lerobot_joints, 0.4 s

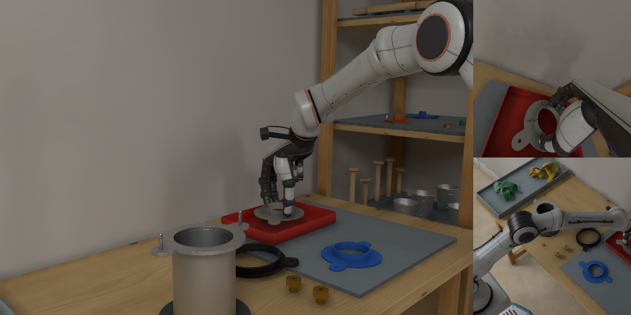R joints 20 49 64 -12 35 -6, 838 -269 67, 0 -2 -100, 93 -36 1, 70, tips 22 21 177, 34 113 178, 9 113 178, -15 61 79, -31 59 72. Torso joints 505. Base. Camera 27 574 404, 74 -64 -18, -65 -76 0
{"j1.pos": 20.0, "j2.pos": 48.6, "j3.pos": 64.1, "j4.pos": -11.8, "j5.pos": 34.5, "j6.pos": -6.1, "grip.pos": 52, "thumb_x.pos": 22.1, "thumb_y.pos": 21.3, "thumb_z.pos": 176.5, "index_x.pos": 34.0, "index_y.pos": 113.2, "index_z.pos": 178.0, "middle_x.pos": 8.9, "middle_y.pos": 112.8, "middle_z.pos": 177.9, "ring_x.pos": -14.7, "ring_y.pos": 60.9, "ring_z.pos": 79.4, "little_x.pos": -31.1, "little_y.pos": 59.1, "little_z.pos": 71.9, "t1.pos": 505.4, "forward.pos": 0.0, "left.pos": 0.0, "turn_left.pos": 0.0}

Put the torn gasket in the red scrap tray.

{"j1.pos": 20.1, "j2.pos": 50.2, "j3.pos": 65.2, "j4.pos": -11.2, "j5.pos": 31.2, "j6.pos": -5.0, "grip.pos": 41, "thumb_x.pos": 22.7, "thumb_y.pos": 44.3, "thumb_z.pos": 172.6, "index_x.pos": 32.7, "index_y.pos": 102.5, "index_z.pos": 177.0, "middle_x.pos": 8.9, "middle_y.pos": 102.3, "middle_z.pos": 175.8, "ring_x.pos": -15.1, "ring_y.pos": 61.3, "ring_z.pos": 78.9, "little_x.pos": -30.3, "little_y.pos": 59.0, "little_z.pos": 71.9, "t1.pos": 505.5, "forward.pos": 0.1, "left.pos": -0.1, "turn_left.pos": 0.0}
